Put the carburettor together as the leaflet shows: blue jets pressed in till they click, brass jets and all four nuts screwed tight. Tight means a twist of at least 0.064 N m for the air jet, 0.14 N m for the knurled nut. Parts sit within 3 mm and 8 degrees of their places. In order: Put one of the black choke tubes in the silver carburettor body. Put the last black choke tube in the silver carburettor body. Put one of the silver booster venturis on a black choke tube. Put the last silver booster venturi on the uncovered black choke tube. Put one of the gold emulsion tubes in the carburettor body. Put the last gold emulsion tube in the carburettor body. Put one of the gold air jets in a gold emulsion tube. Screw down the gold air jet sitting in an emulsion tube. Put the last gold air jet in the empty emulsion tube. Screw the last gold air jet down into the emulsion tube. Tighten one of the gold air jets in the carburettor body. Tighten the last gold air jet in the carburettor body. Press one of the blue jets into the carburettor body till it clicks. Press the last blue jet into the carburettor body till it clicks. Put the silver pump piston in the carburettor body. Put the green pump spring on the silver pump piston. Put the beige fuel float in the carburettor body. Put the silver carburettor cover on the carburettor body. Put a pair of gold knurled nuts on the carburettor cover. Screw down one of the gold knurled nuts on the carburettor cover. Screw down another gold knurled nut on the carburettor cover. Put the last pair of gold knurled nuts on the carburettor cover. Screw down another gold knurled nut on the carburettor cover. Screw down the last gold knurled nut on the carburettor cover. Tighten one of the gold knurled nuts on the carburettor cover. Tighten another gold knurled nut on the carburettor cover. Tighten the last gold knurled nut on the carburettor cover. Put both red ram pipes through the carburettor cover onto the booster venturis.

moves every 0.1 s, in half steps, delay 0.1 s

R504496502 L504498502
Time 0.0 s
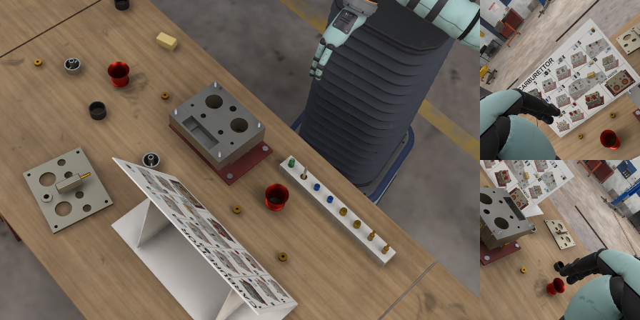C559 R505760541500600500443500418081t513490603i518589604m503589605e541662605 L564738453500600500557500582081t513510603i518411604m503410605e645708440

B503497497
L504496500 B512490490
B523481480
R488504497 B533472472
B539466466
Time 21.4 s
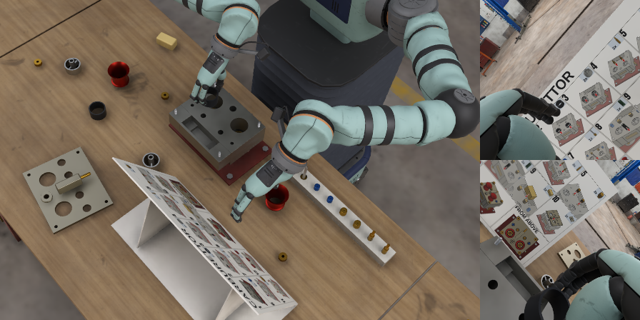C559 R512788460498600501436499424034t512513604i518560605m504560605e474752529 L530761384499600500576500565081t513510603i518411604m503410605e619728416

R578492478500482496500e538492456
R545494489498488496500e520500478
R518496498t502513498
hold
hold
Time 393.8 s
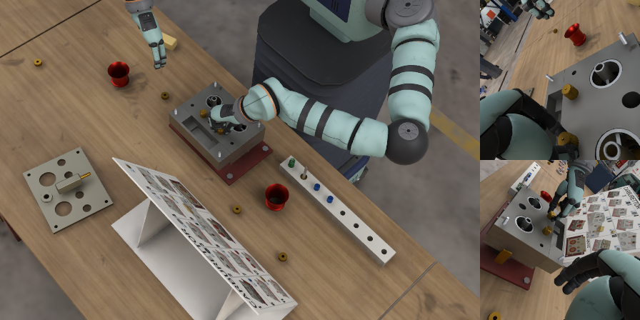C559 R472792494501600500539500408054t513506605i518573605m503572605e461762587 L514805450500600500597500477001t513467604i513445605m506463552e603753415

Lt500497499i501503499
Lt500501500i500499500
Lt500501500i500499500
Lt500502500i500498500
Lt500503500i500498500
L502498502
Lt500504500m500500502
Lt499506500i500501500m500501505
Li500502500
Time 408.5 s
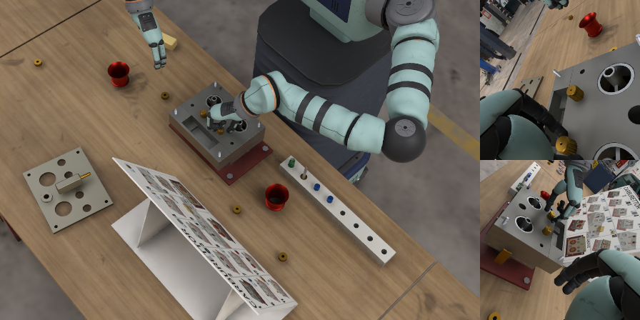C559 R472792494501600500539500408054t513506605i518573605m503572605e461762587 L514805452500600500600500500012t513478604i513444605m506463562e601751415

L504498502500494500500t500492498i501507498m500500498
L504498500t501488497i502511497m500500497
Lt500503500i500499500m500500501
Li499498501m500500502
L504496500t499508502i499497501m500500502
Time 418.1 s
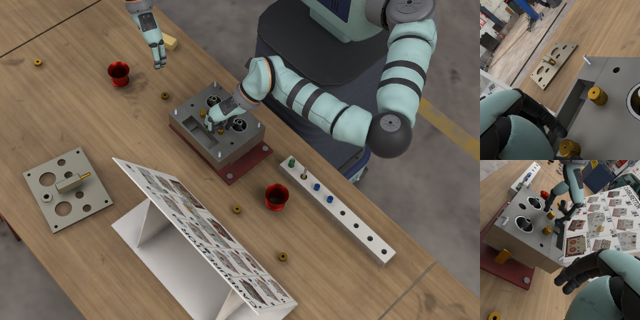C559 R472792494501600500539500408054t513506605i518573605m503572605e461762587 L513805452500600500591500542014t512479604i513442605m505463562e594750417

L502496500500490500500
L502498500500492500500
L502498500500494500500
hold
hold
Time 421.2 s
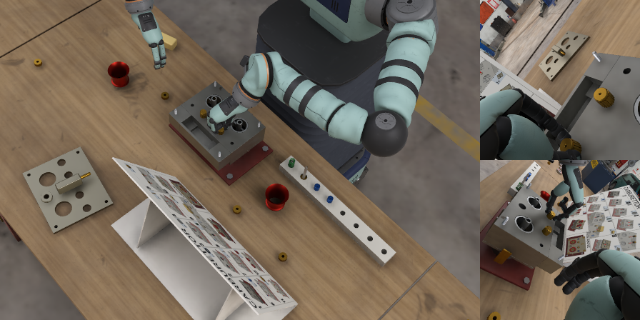C559 R472792494501600500539500408054t513506605i518573605m503572605e461762587 L513805451500600500587500549005t513473604i514450605m505462553e592750417

Lt500504500i500496500m500501503
Lt500505500i500495500m500501503
Lm500500503
Lt501502500i499498500
Lm500500502
Lt501499500i499501500
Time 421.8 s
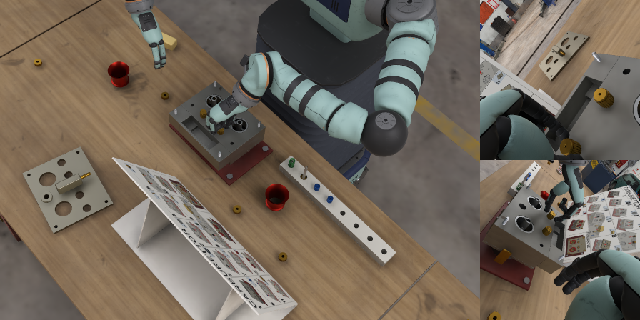C559 R472792494501600500539500408054t513506605i518573605m503572605e461762587 L513805451500600500587500549011t514478604i513445605m505463558e592750417

Lt501494499i501506499m500500501
Lt501488498i502512498m500500501
Lt500485497i502515497
Lt498487497i502513496
Lt497488497i502513496m500500501
Lt498487496i503513495
Lt498487496
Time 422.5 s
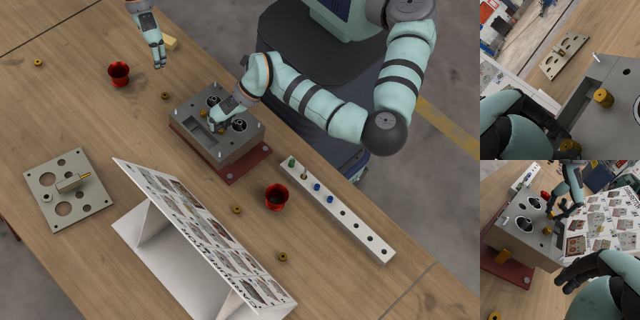C559 R472792494501600500539500408054t513506605i518573605m503572605e461762587 L513804451500600500587500549003t513473604i515450606m505463559e592750417

Lt498486496i502514495
Lt498485496i502514495
hold
Lt498485496
Lt499485497i499513496
Lt492498499i503501500
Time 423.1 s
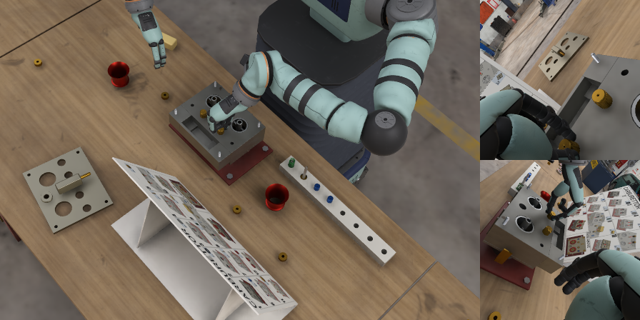C559 R472792495501600500539500408054t513506605i518573605m503572605e461762587 L513804452500600500587500549000t511471605i520453605m505463560e592750417

Lt490500499i506499500
Lt490500499i505497500
Lt496502499i501495500
Lt505505500i495494500
Lt510506500i490494500
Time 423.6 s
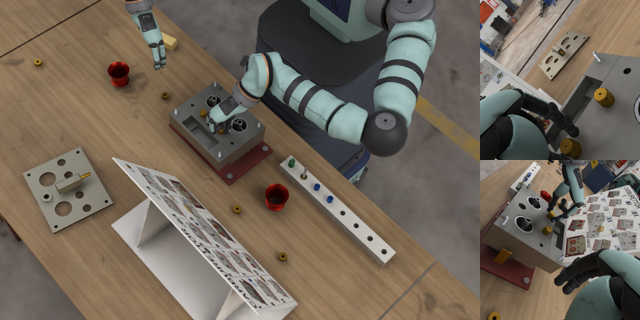C559 R472792494501600500539500408054t513506605i518573605m503572605e461762587 L513805451500600500587500549005t503474604i523449606m505463560e592750417

Lt511504500i489496500
Lt507499499i493502499
Lt504491498i498509498
Lt502486497i502515497
Lt498486497i502514496
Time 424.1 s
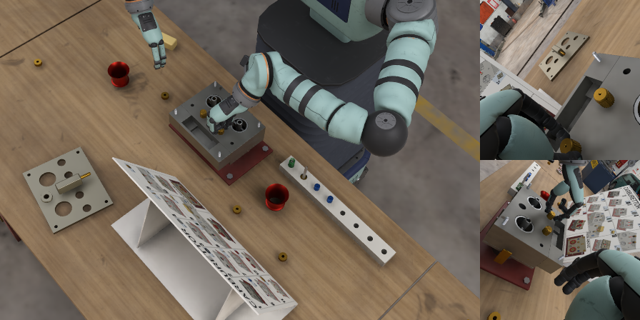C559 R472792494501600500539500408054t513506605i518573605m503572605e461762587 L513805451500600500587500549004t514473604i513450605m505463560e592750417

hold
Li502513495
Lt498487496i503513495
Lt499486496
Li503513495
Lt499485496i503514495
hold
Lt498485496
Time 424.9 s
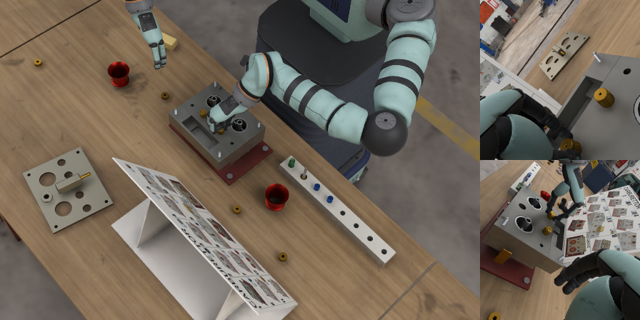C559 R472792494501600500539500408054t513506605i518573605m503572605e461762587 L513804452500600500587500549002t512472605i519452605m505463560e592750417

Lt500489498i499510497
Lt497493499i500506499
Lt492498499i504500500
Lt490500499i505497500
Lt492501499i502495500
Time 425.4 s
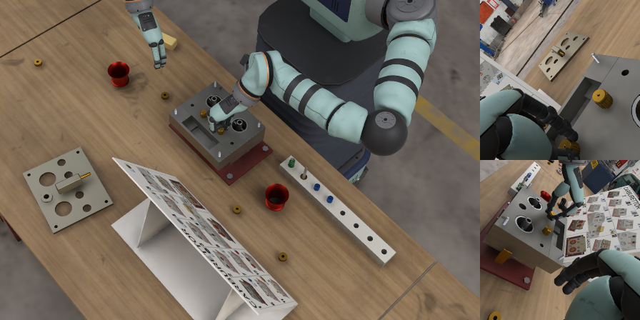C559 R472792494501600500539500408054t513506605i518573605m503572605e461762587 L513804452500600500587500549001t508472605i523454605m505463560e592750417

Lt500504499i497493500
Lt508505500i492494500
Lt510505500i490495500
Lt499499500i501501500
Lt500499500i499499500m500500502
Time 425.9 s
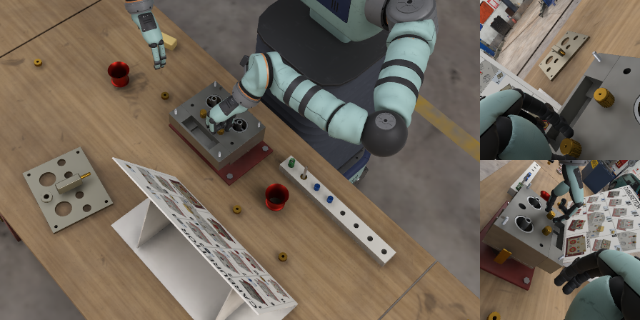C559 R472792494501600500539500408054t513506605i518573605m503572605e461762587 L513805451500600500587500549010t510477605i516446605m505463560e592750417

Lt503500500i497498500m500500503
Li494498500
Lt504503500i496496500
hold
L502498502i499498500
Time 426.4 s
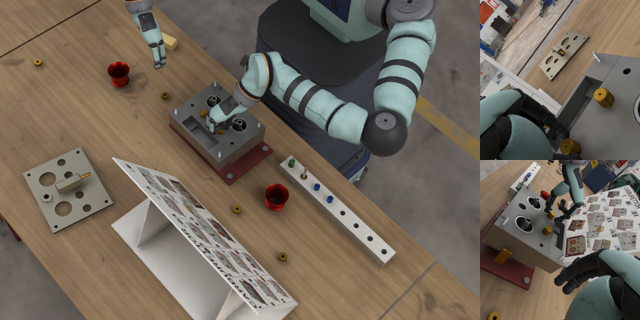C559 R472792494501600500539500408054t513506605i518573605m503572605e461762587 L513805451500600500587500549011t512477605i513444606m505463562e592750417

hold
L502500500t500501500
hold
L502500500
hold
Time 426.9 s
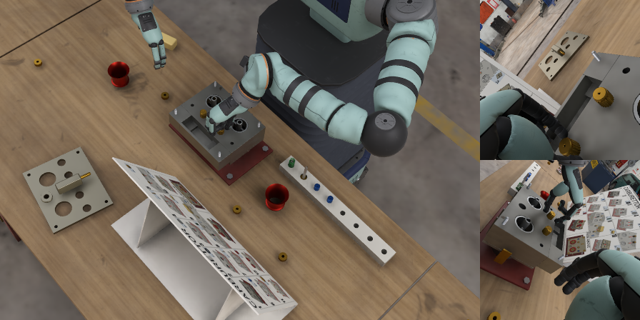C559 R472792494501600500539500408054t513506605i518573605m503572605e461762587 L513805451500600500587500549013t512479605i513442606m505463562e592750417

L504498502
L504500502
hold
L502498500
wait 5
Lt500497500i500503500
Lt500494500i500506500
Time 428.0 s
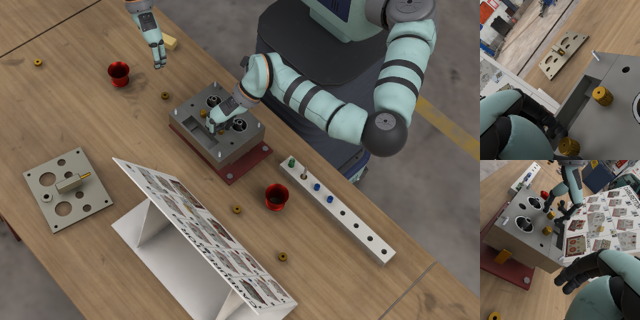C559 R472792494501600500539500408054t513506605i518573605m503572605e461762587 L513805451500600500587500549013t512479605i513443606m505463562e592750417

hold
Lt500495500i500506500
Lt501500500i501507500
Li501507500
Lt500498499i500504499
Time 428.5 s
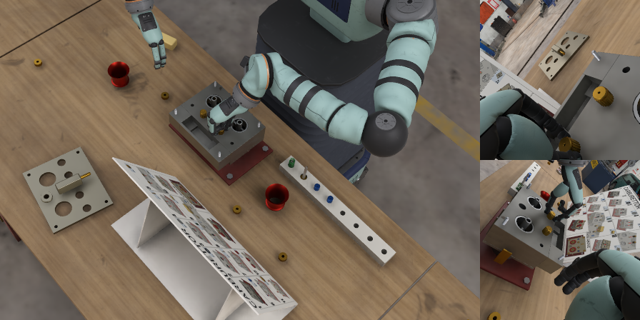C559 R472792494501600500539500408054t513506605i518573605m503572605e461762587 L513805451500600500587500549006t513475605i513449607m505463562e592750417

Lt500493498i501507497m500500499
Lt501488497i502511496m500500497
Lt501486496i502513495
Lm500500497
L502500502m500500497
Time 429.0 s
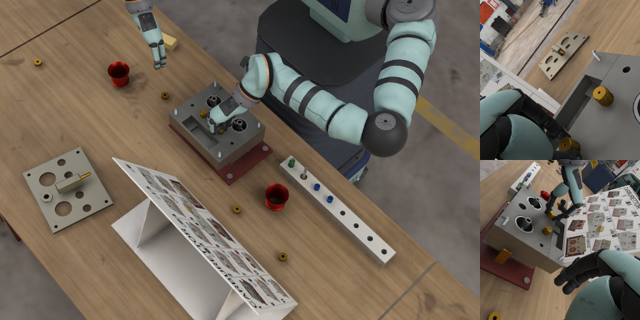C559 R472792494501600500539500408054t513506605i518573605m503572605e461762587 L513805451500600500587500549004t513473604i513451606m506463558e592750417

hold
Lm500500497
hold
hold
Lm500500498
hold
hold
Lm500500498
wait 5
L502500500
hold
hold
hold
hold
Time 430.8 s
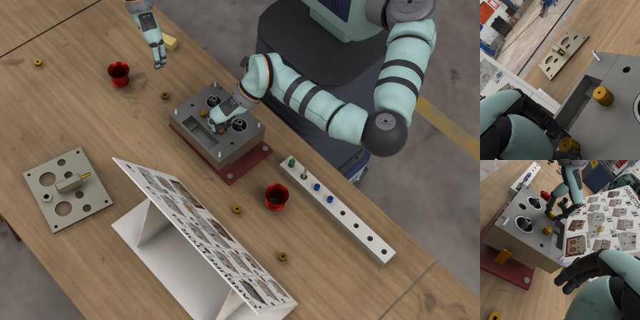C559 R472792494501600500539500408054t513506605i518573605m503572605e461762587 L513805451500600500587500549004t513473604i513451606m506463553e592750417

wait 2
L502500502500504500500
L502500502500516500500
L502500500500528500500
L502500500500532500500
L502500502500530500500
L502500502500530500500
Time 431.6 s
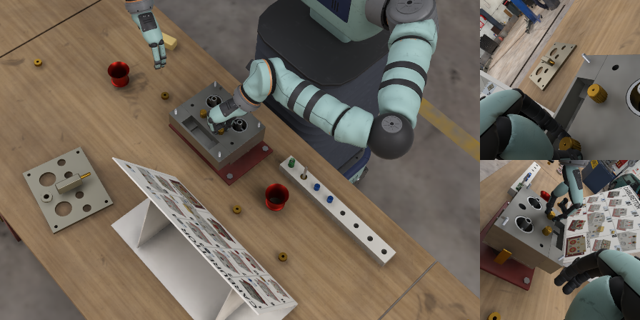C559 R472792494501600500539500408054t513506605i518573605m503572605e461762587 L513805451499600500595501531004t515473605i513451606m506463553e597751416

L502500502500532500500
L502500502500532500500
L502500504500532500500t496487496i502513495m500499499
L502500502500528500500
L502500502502520500500
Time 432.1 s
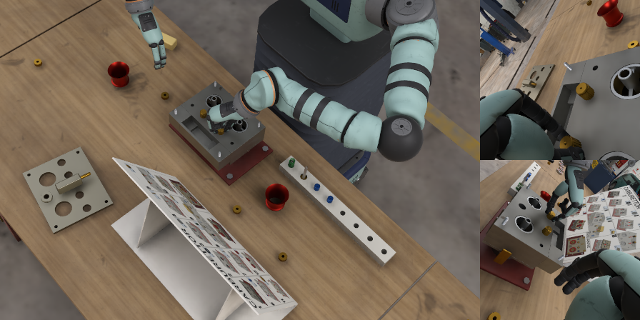C559 R472792494501600500539500408054t513506605i518573605m503572605e461762587 L513805451499600500600501503004t517473604i513450606m506462553e601751415

L502500502502512500500
L502500502500510500500t494488496
L502500502500512500500
L500500502500512500500
L500500500500510500500
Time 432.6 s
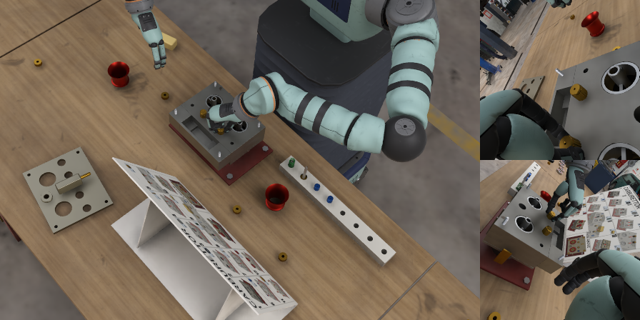C559 R472792494501600500539500408054t513506605i518573605m503572605e461762587 L513805451499600500600501491005t516473604i513450606m506462552e601751415

L502500500500510500500t493488496i503514495
L502500500500512500500
L502500498500512500500
L502500500500510500500
L502500502500510500500
